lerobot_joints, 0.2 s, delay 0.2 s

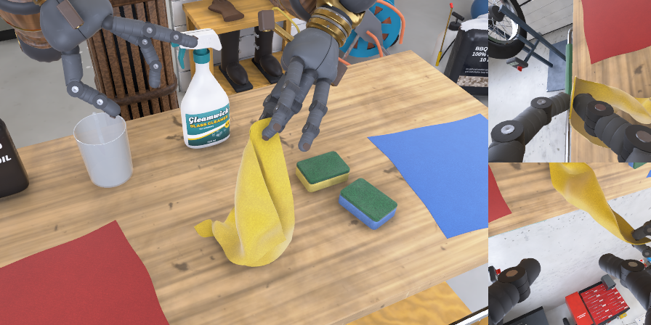R joints 61 -2 82 23 -111 -73, 737 -136 335, 46 38 -80, -8 92 39, 49, tips 0 -34 145, 23 102 129, 0 33 147, -23 103 129. L joints 72 -4 41 43 -81 -8, 833 27 291, 37 -71 -59, -83 4 -56, 0, tips 0 12 146, 23 -80 144, 0 -6 148, -23 -80 144. Torso joints 781. Camera 1283 -208 706, -66 29 -69, 40 92 0
{"right_j1.pos": 61.4, "right_j2.pos": -1.5, "right_j3.pos": 81.6, "right_j4.pos": 22.8, "right_j5.pos": -111.4, "right_j6.pos": -73.2, "right_grip.pos": 39, "right_thumb_x.pos": 0.0, "right_thumb_y.pos": -34.3, "right_thumb_z.pos": 145.1, "right_index_x.pos": 23.0, "right_index_y.pos": 102.0, "right_index_z.pos": 129.1, "right_middle_x.pos": 0.0, "right_middle_y.pos": 32.8, "right_middle_z.pos": 146.8, "right_ring_x.pos": -23.0, "right_ring_y.pos": 102.9, "right_ring_z.pos": 128.8, "left_j1.pos": 71.5, "left_j2.pos": -3.9, "left_j3.pos": 40.7, "left_j4.pos": 43.2, "left_j5.pos": -81.3, "left_j6.pos": -7.6, "left_grip.pos": 0, "left_thumb_x.pos": 0.0, "left_thumb_y.pos": 12.1, "left_thumb_z.pos": 146.2, "left_index_x.pos": 23.0, "left_index_y.pos": -79.8, "left_index_z.pos": 144.5, "left_middle_x.pos": 0.0, "left_middle_y.pos": -5.5, "left_middle_z.pos": 147.8, "left_ring_x.pos": -23.0, "left_ring_y.pos": -79.8, "left_ring_z.pos": 144.5, "t1.pos": 780.7}

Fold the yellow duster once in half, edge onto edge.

{"right_j1.pos": 61.4, "right_j2.pos": 1.0, "right_j3.pos": 78.0, "right_j4.pos": 30.7, "right_j5.pos": -110.0, "right_j6.pos": -58.6, "right_grip.pos": 39, "right_thumb_x.pos": 0.0, "right_thumb_y.pos": -34.5, "right_thumb_z.pos": 145.2, "right_index_x.pos": 23.0, "right_index_y.pos": 102.1, "right_index_z.pos": 129.0, "right_middle_x.pos": 0.0, "right_middle_y.pos": 32.1, "right_middle_z.pos": 146.9, "right_ring_x.pos": -23.0, "right_ring_y.pos": 102.2, "right_ring_z.pos": 129.2, "left_j1.pos": 73.7, "left_j2.pos": -4.2, "left_j3.pos": 42.8, "left_j4.pos": 36.5, "left_j5.pos": -87.7, "left_j6.pos": -13.6, "left_grip.pos": 0, "left_thumb_x.pos": 0.0, "left_thumb_y.pos": -4.0, "left_thumb_z.pos": 139.0, "left_index_x.pos": 23.0, "left_index_y.pos": -78.4, "left_index_z.pos": 145.0, "left_middle_x.pos": 0.0, "left_middle_y.pos": 17.5, "left_middle_z.pos": 135.8, "left_ring_x.pos": -23.0, "left_ring_y.pos": -78.4, "left_ring_z.pos": 145.0, "t1.pos": 780.7}
